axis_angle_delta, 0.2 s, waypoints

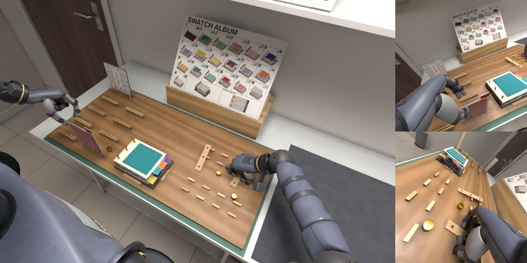R 535 -195 8, 0 0 -100, 14 99 0, 9, tips 17 28 106, 18 61 108, 6 43 74, -10 40 65, -21 39 59. L 349 364 203, 3 -37 -93, -100 0 -3, 26, tips 15 -27 124, 24 -67 126, 7 -67 125, -10 -40 66, -21 -39 60. Base. Camera 92 -241 748, 58 29 -76, 48 -87 3

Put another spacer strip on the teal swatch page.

right position: 0.0 -0.1 0.1; gripper: 0.0; thumb: 0.0 0.4 -0.1; index: 0.1 -0.5 -0.2; middle: 0.0 0.0 -0.3; ring: 0.0 0.0 -0.3; little: 0.1 0.0 -0.3
left position: 0.0 0.0 0.0; gripper: 2.6; thumb: 0.0 0.0 0.0; index: 0.0 0.0 0.0; ring: 0.0 0.0 0.0; little: 0.0 0.0 0.0
base: 0.0 0.0 0.0
